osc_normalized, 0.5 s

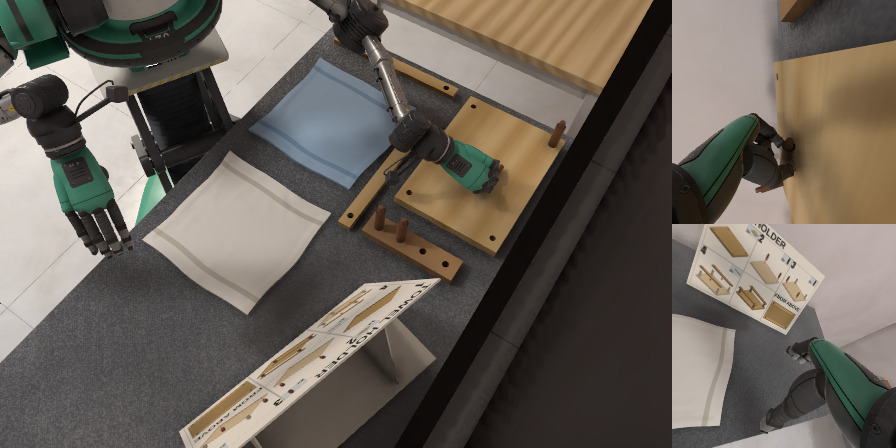R 456 -198 213, 0 0 -100, 100 0 0, 96, tips 15 -12 123, 21 106 124, 4 106 125, -13 107 122, -28 104 102. L 580 495 35, -11 75 -65, -99 -14 0, 6, tips 15 -32 124, 15 -61 125, 7 -44 66, -10 -40 58, -21 -40 53. Base. Camera 1093 -113 1077, -46 23 -86, 46 89 0

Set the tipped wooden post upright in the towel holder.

[0.000, 0.000, 0.000, 0.000, 0.000, 0.000, -1.00, 0.000, 0.000, 0.000, 0.000, 0.000, 0.000, 0.000, 0.000, 0.000, 0.000, 0.000, 0.000, 0.000, 0.000, 0.000, -0.001, -0.005, 0.059, 0.000, 0.000, 0.000, 1.00, 0.000, 0.000, 0.000, 0.006, 0.002, -0.002, 0.001, -0.007, -0.010, 0.000, 0.000, 0.000, -0.003, -0.008, -0.004, 0.000, 0.000, 0.000]
